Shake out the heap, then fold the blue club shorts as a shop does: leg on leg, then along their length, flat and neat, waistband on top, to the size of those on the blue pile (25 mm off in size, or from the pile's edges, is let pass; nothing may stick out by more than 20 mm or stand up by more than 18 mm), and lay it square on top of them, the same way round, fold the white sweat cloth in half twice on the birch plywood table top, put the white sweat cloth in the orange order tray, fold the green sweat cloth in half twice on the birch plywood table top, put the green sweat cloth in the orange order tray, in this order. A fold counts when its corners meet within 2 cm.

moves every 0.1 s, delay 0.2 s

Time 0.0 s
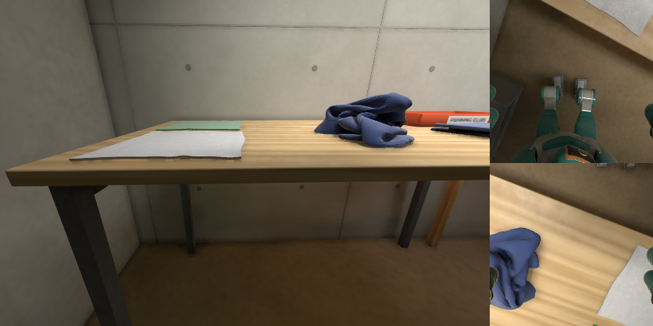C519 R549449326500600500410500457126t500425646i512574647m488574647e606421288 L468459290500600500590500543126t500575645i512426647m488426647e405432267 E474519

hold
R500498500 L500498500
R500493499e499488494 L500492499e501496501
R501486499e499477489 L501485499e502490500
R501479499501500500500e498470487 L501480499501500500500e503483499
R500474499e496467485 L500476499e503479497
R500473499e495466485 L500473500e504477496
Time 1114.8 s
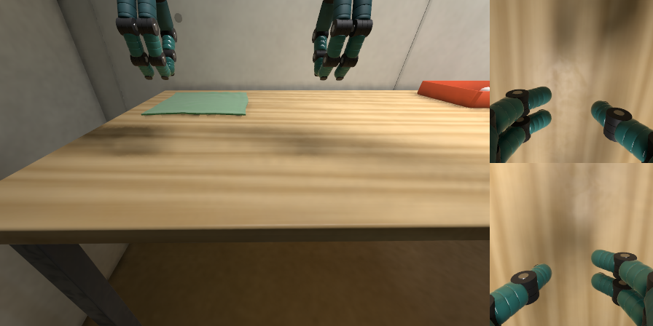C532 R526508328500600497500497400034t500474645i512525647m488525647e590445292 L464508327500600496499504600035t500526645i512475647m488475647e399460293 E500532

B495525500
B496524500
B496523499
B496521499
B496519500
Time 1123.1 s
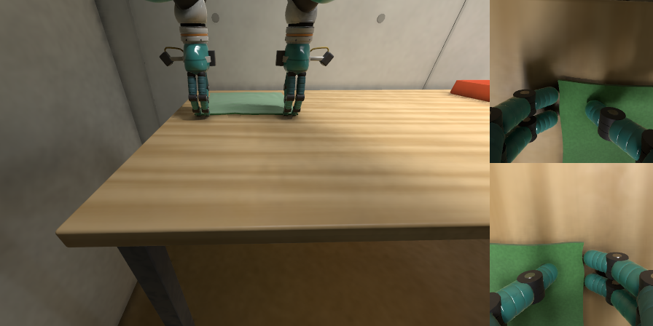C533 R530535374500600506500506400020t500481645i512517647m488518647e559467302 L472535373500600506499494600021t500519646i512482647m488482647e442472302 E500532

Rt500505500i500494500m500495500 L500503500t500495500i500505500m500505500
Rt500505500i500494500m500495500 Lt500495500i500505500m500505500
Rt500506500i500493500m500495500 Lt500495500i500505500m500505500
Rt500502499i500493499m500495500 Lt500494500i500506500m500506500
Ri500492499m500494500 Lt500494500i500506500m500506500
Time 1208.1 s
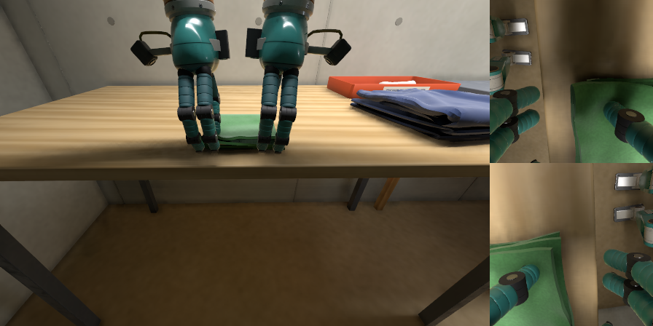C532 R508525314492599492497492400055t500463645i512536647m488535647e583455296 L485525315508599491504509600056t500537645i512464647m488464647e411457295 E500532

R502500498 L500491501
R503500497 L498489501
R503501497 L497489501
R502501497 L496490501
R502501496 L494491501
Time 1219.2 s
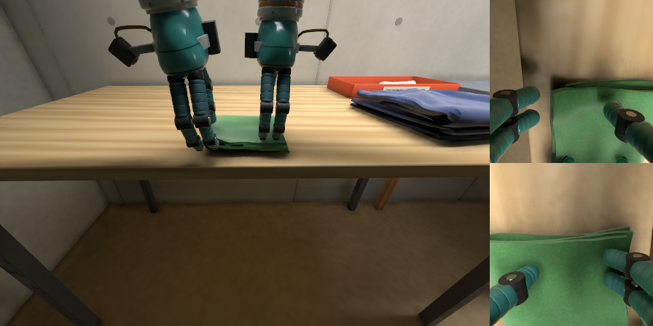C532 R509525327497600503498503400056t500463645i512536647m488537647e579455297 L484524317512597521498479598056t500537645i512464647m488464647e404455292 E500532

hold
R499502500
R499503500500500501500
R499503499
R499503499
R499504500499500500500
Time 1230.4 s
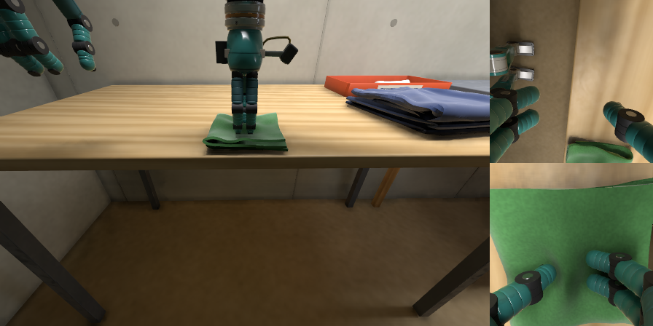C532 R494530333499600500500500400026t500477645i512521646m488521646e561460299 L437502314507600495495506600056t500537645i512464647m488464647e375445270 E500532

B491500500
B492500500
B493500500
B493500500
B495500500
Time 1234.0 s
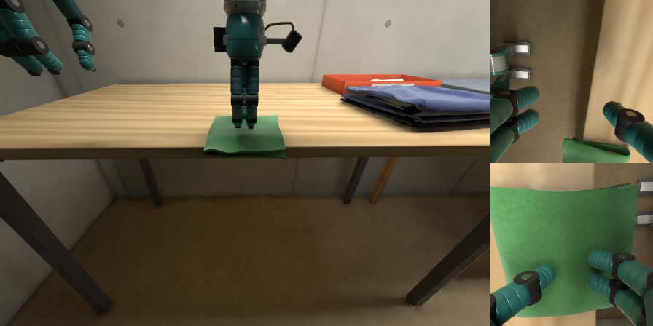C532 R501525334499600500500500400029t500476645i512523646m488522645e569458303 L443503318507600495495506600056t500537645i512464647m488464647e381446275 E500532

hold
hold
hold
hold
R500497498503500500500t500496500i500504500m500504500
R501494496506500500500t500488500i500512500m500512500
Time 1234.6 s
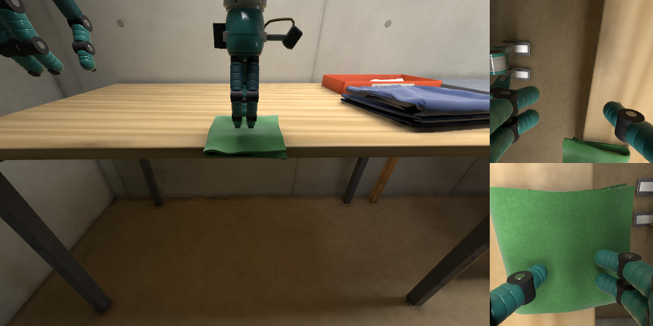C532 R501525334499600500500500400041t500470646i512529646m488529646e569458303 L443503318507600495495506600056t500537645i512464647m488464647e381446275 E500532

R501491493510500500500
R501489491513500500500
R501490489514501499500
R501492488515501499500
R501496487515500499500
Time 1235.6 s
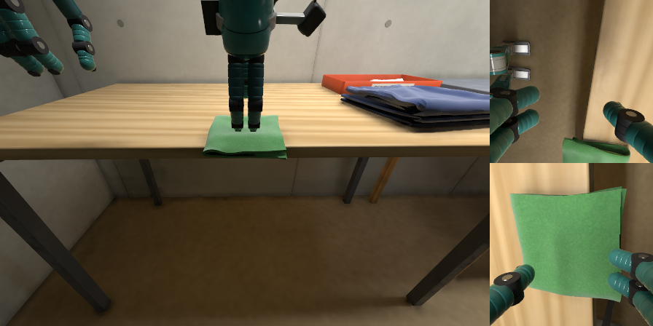C532 R501520323500588547499547412064t500459645i512540646m488540646e573450302 L443503318507600495495506600056t500537645i512464647m488464647e381446275 E500532

R500508485515500500500
R500509487515500500500
R500512487515500500500
R500513488516500500500e475517503
R500517490516500499500e467514501
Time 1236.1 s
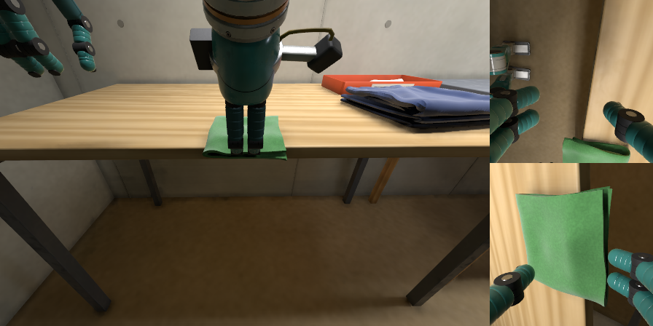C532 R499524315500571571499571429065t500459645i512540646m488540646e562455303 L442503318507600494495506600056t500537645i512464647m488464647e379446274 E500532

R500519492515501499500e463512499
R500518495514501500500e464509497
R500518499512500500500e468508496
R500515503509500500500e475506496
R499511504506500500500e483505497
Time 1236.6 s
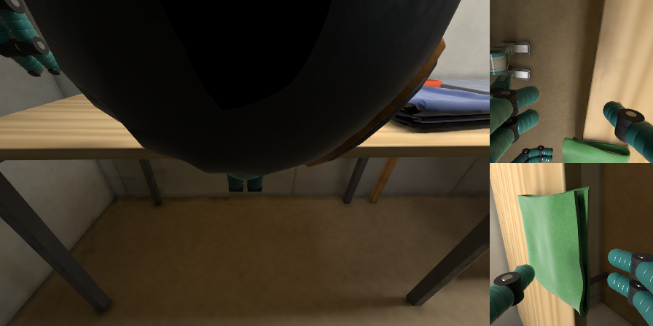C532 R501533313501549587499587451065t500459645i512540646m488540646e546461302 L443503318507600495495506600056t500537645i512464647m488464647e381446275 E500532

R499506503e492502498
R500502501501500500500
hold
hold
Rt500504500i500496500m500496500
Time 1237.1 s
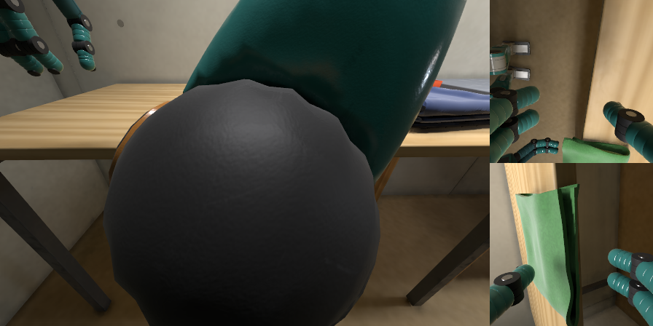C532 R501536314501543590499590457065t500459645i512540646m488540646e541463302 L443503318507600495495506600056t500537645i512464647m488464647e381446275 E500532

R500501502t500505500i500495500m500495500
R500502505499500500500t500505500i500495500m500495500
R501502506t500501500i500499500m500499500
R500501506t500509498i500493499m500493499
R500502505t500501500i500499500m500499500
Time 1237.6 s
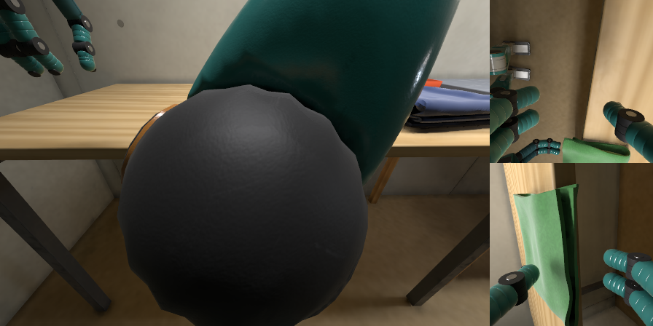C532 R501537316501544590499590456056t500463646i512536646m488536646e542462302 L443503318507600495495506600056t500537645i512464647m488464647e381446275 E500532

R500502505499500499500t500509498i500493499m500493499
R500501505t500498501i500500501m500500501
R500500506
R500501506
R500501506499500500500i500501500m500501500
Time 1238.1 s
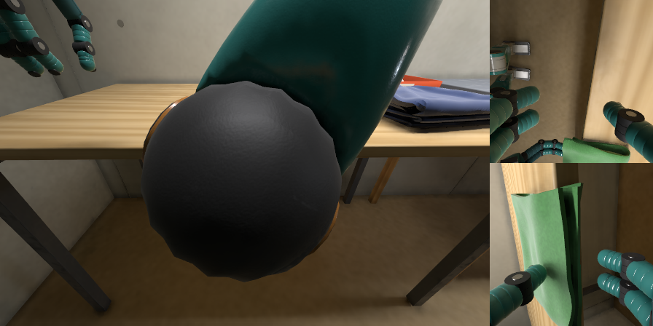C532 R501538318501545589500589455048t500467645i512532647m488532647e543462302 L443503318507600495495506600056t500537645i512464647m488464647e381446275 E500532

R500500506
R500499505
R500499505
R500499506499499500500
R500499506
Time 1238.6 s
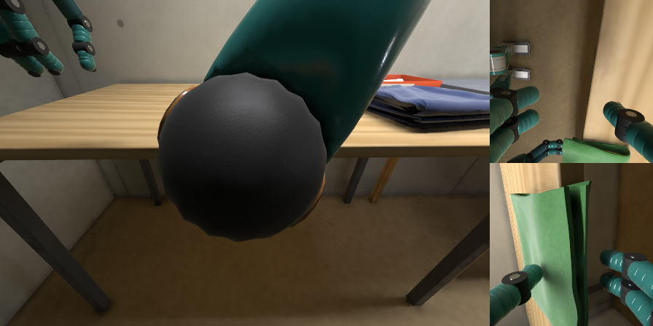C532 R501538322501546589500589454050t500466646i512533647m488533647e545461302 L443503318507600495495506600056t500537645i512464647m488464647e381446275 E500532

R500499506
R500498505
R500496504499500500500
R500495504
R500495502
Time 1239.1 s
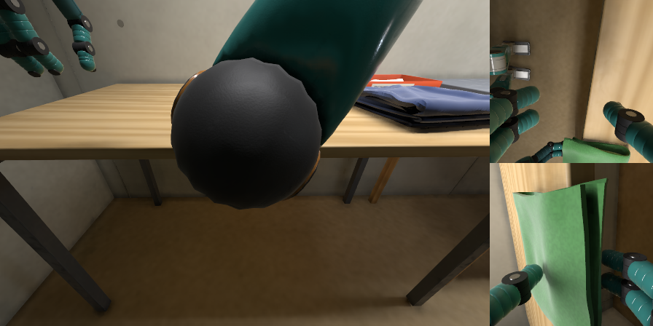C532 R501536324501547588501588453050t500466646i512533647m488533647e547459303 L443503318507600495495506600056t500537645i512464647m488464647e381446275 E500532

R500495501
R500494500
R500494500e500493500
R500494500e500493500
R500495500e500494500
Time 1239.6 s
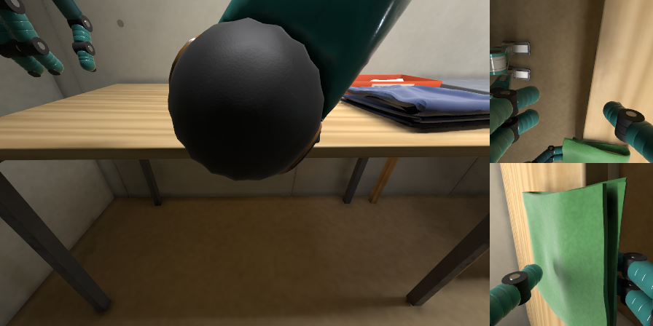C532 R501533325501547588501588453050t500466646i512533647m488533647e548456303 L443503318507600494495506600056t500537645i512464647m488464647e381446275 E500532

R500495501
R500497501
hold
hold
hold
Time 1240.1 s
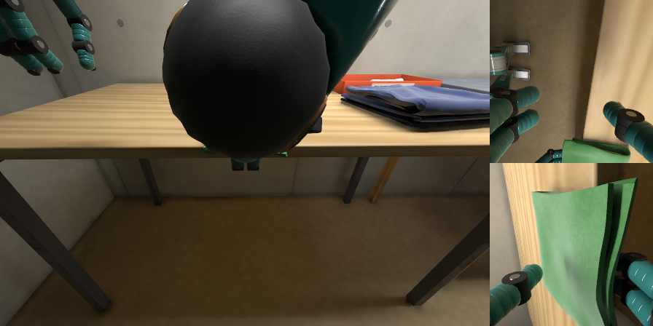C532 R501531325501547588501588453050t500466646i512533647m488533647e548453303 L443502318507600495495506600056t500537645i512464647m488464647e381446275 E500532

R500503497t500502500i500498500m500498500
R500505494t500505500i500495500m500495500
R500507494t500505500i500495500
R500506494t500505500i500495500m500495500
R500504496t500505500i500495500m500495500
Rt500505500i500495500m500495500
Rt500505500i500495500m500495500
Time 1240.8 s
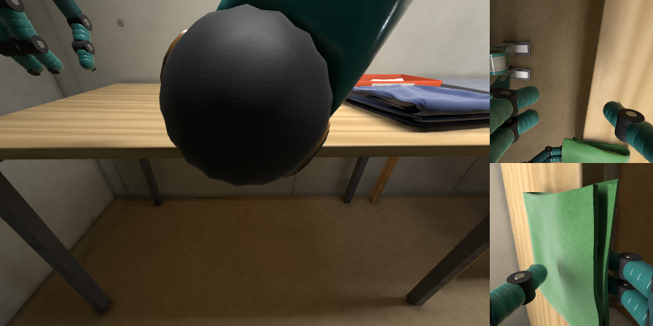C532 R501534322501547588500588453039t500471646i512528647m488528647e547457303 L443503318507600495495506600056t500537645i512464647m488464647e381446275 E500532

Rt500505500i500495500m500495500
Rt500505500i500495500m500495500
Rt500505500i500495500m500495500
Rt500505500i500495500m500495500
Rt500505500i500495500m500495500
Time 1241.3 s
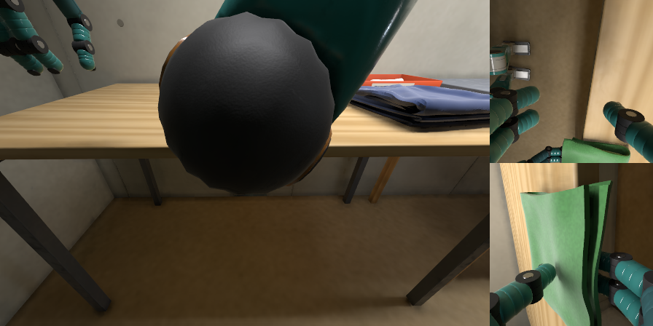C532 R501534322501547588501588453024t500479646i512521647m488521647e547457303 L443503318507600495495506600056t500537645i512464647m488464647e381446275 E500532

Rt500505500i500495500m500495500
Rt500506500i500494500m500495500
Rt500506500i500494500m500495500
Rt500506500i500494500m500494500
Rt500507499i500493499m500494499
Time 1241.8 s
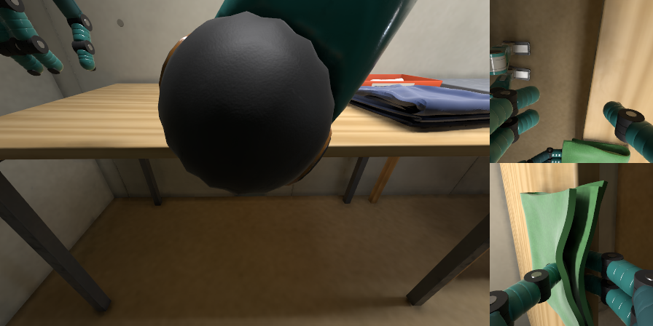C532 R501534322501547588501588453012t500485646i512514647m488514647e547457303 L443503318507600495495506600056t500537645i512464647m488464647e381446275 E500532

Rt500503498i500493499m500493499
Rt500503498i500492499m500493499
Ri500497499m500493499
Rm500493499
Rt500505498m500492499
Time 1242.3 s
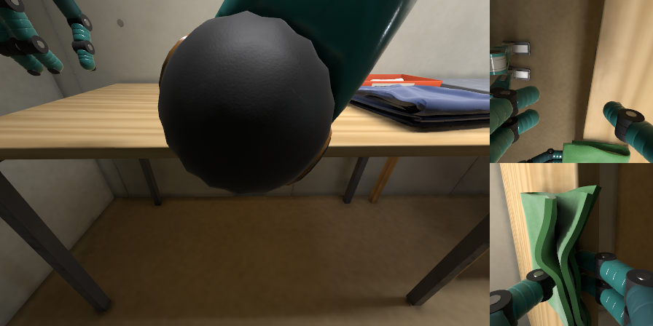C532 R501534322501547588501588453008t500484647i512509648m488510648e547457303 L443503318507600495495506600056t500537645i512464647m488464647e381446275 E500532

Rm500492499
Rt500510496i500493497m500493497
Rt500517493i500487495m500489494
Rt500523490i500483493m500485492
Rt500522490
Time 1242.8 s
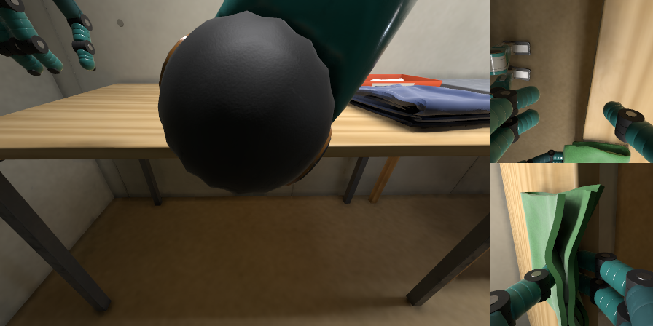C532 R501534322501547588501588453007t500484647i512510647m488507648e547457303 L443503318507600495495506600056t500537645i512464647m488464647e381446275 E500532

hold
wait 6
R500495501498501500500
R500489503496501501500
R500483504494500501500
R500480505493500500500e515473499
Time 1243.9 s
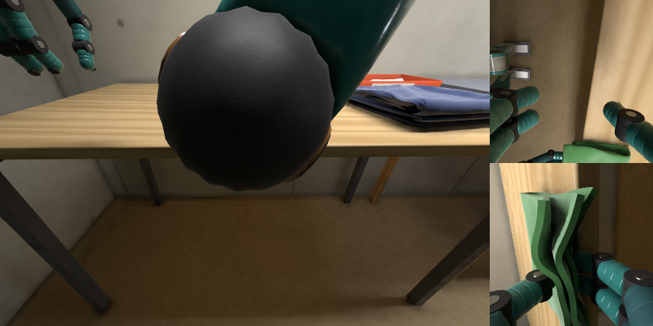C532 R501532323501549587500587451005t500485647i512508647m488507648e548454303 L443503318507600495495506600056t500537645i512464647m488464647e381446275 E500532

R500478507491500500500
R499478509489500500500m500484492
R500480510487500500500
R500481511486500500500
R500483511486500501500
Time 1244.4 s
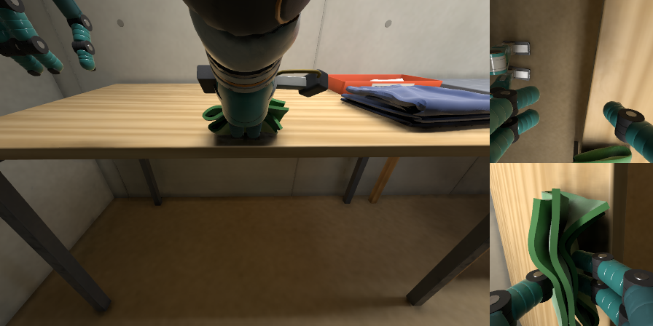C532 R501522326501563578500578437005t500486646i512508647m488507648e559440301 L443503318507600495495506600056t500537645i512464647m488464647e381446275 E500532

R500485512486500501500e516484495
R500486512486500500500e513485494 Le500498500
R500485512487500500500
R500486513486500500500
R500487514486500500500
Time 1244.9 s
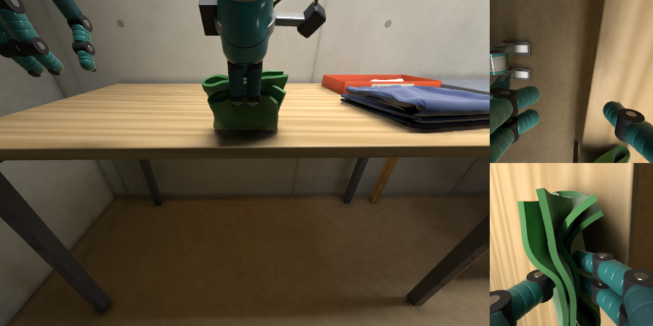C532 R499514331501581558499558419005t500486646i512508647m488508648e566432298 L442503318507600494495506600056t500537645i512464647m488464647e379446274 E500532

R500486514486500500500
R500486515486500500500
R500485517486500500500
R500485517487500500500
R501483515488500500500
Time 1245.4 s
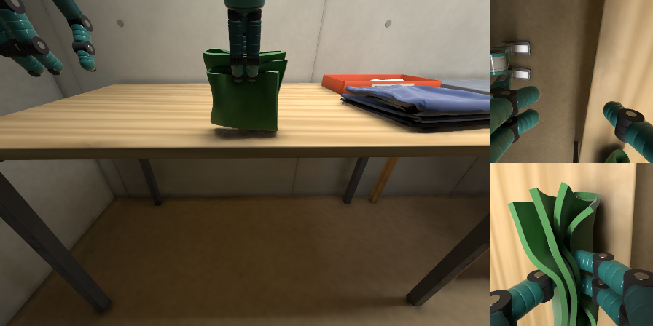C532 R501507339501594535499535406004t500487646i512509648m488508648e569432298 L443503318507600495495506600056t500537645i512464647m488464647e381446275 E500532

R501482513489499500500
R502480511490498500500
R503479509492498500500
R503478507493499500500
R503480505494499500500
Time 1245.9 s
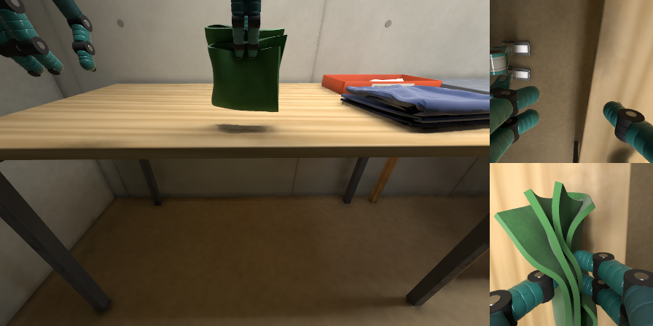C532 R502496346500599513501513401004t500487646i512509648m488509648e565433299 L443503318507600495495506600056t500537645i512464647m488464647e381446275 E500532

R502484503496499500500
R502489502497499499500
R501494501
R500498501499500500500
hold
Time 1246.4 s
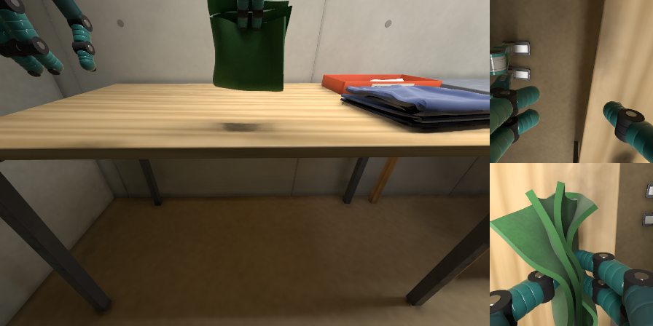C532 R503488348500600505502505400004t500488645i512509648m488509648e562432299 L443503318507600495495506600056t500537645i512464647m488464647e381446275 E500532

hold
hold
hold
hold
hold
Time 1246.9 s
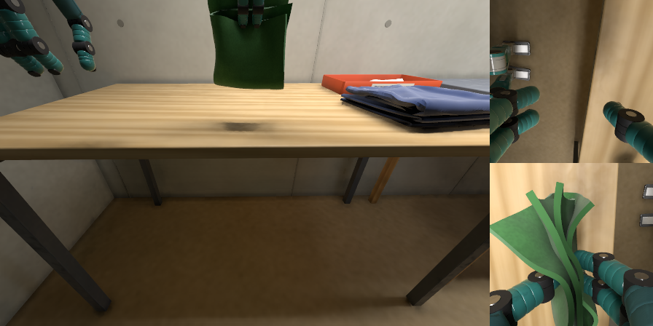C532 R503488348500600505502505400004t500488645i512509648m488509648e561432299 L443503318507600495495506600056t500537645i512464647m488464647e381446275 E500532

hold
hold
hold
hold
hold
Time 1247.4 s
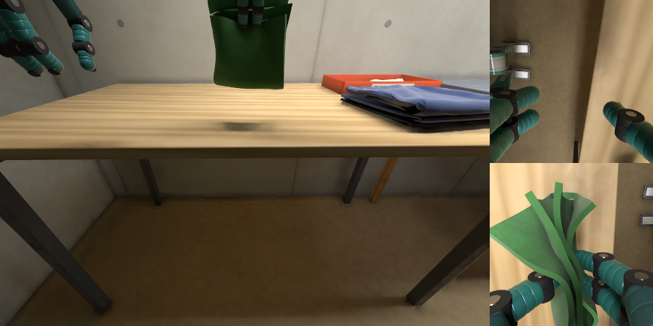C532 R503488348500600505502505400004t500488645i512509648m488509648e561432299 L443503318507600495495506600056t500537645i512464647m488464647e381446275 E500532

hold
hold
hold
hold
hold
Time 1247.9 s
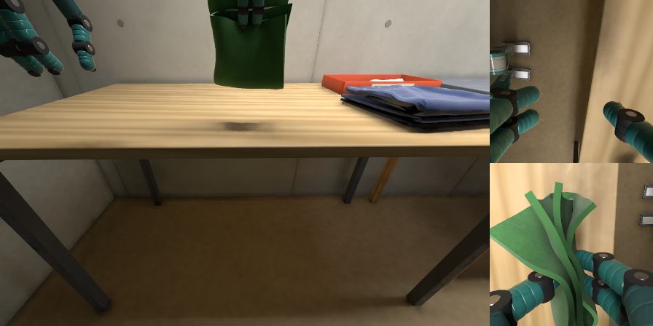C532 R503488348500600505502505400004t500488645i512509648m488509648e561432299 L443503318507600495495506600056t500537645i512464647m488464647e381446275 E500532

hold
hold
hold
hold
hold
